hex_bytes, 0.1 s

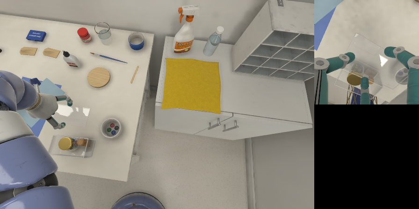R -372 572 148, -4 100 1, 99 4 -11, 67, tips 0 -33 145, 43 20 146, -40 18 147. Camera 710, 2 95 31, 100 -2 0

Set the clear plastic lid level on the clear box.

7218088297F480D800A11800800800800800800800800800
